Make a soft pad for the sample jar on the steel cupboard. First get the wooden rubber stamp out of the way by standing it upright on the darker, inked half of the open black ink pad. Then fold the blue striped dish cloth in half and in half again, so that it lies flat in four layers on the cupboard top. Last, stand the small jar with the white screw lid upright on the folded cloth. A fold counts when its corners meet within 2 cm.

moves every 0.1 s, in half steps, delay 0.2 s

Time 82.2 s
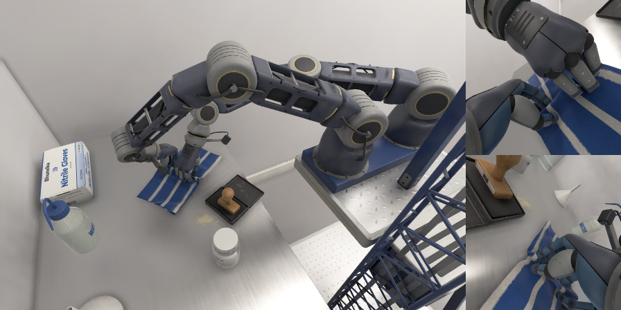C545 R464659380496600501449499414001t512532604i517545605m504546605r489544603e551603434 L446659392500600500454500411011t513476604i517453604m504453604r489453603e497567374

Rt503511496i501494498m501496499r501498499 Lt503476488
Rt502508497i501495498m501497499 Lt503476488i501515493
Rt501506498i500496499m500497499r500498500 Lt502475488i498516493m501507498r500502500
Rt501504499i500497500 Lt501475487i497517493m501508498
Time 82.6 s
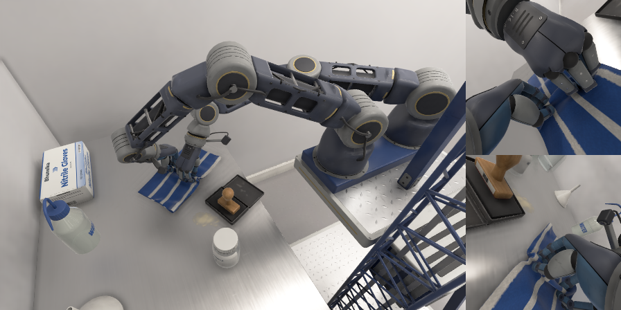C545 R463659380496600501449499414001t512531604i518544605m504545605r489541602e551603434 L446659392500600500454500411000t516468602i519455604m503456603r489457602e497567374

Ri500498500m500498500 Lr500503500
Rt501503500i500499500m500499500 Lt501477489i498517493
Lt501480491i499515494r500502500
Rt501503500 Lt500484494i499512495m499505498
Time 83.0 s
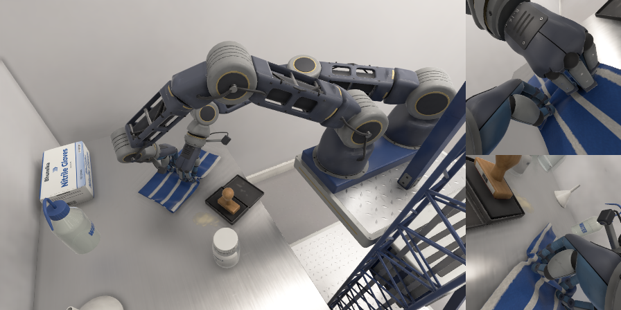C545 R463659380496600501449499414001t512530605i518543605m503544605r489539603e551603434 L446659392500600500454500411000t515468603i518455605m504458604r489460603e497567374

Rr501499499 Lt499487496i498510497m499504499r500502500
Rm500498500 Lt499490497i498508497m500503499
Lt498493498i499506498m501502499
Rr500499500 Lt498495499i500505499m500502500
Lt498497499i500504499m500501500
Rt501506498i500496499m500498499 Lt499493498i499506498m500502499
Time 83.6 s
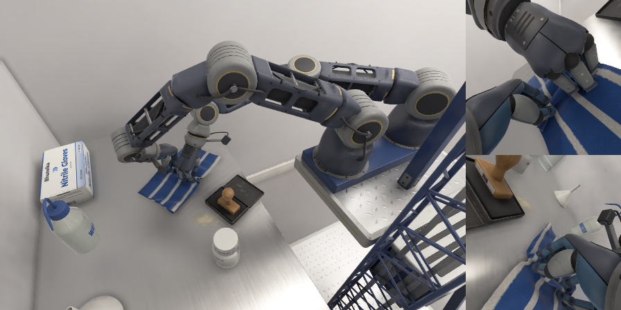C545 R464659380496600501449499414001t512530605i518544605m503544606r490539602e551603434 L446659392500600500454500411000t515469604i518456605m504458604r489462603e498567374

R503510500t502510497i499494498m500496498 L501506498t499488496i499508497m500503498
R503508500t502515495i499491497m501495498 L500504497t499487496i499509497
R502506501t502516494 L502502497m500504499
L504500498i499509496
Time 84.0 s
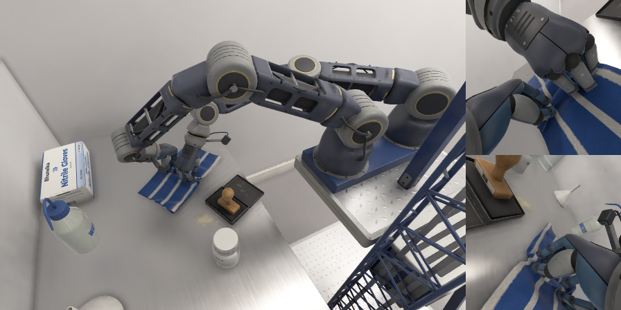C545 R463659380496600501449499414001t512530605i518543605m503543605r489539603e551603433 L446659392500600500454500411000t515470604i518456606m503458605r489462603e498567374

R500502503t502517494i499491496m500495497 L505498496t500486495
R500498503 L506494495i499510496m501504498
R499492502 L506486495
R499482502 L505478496
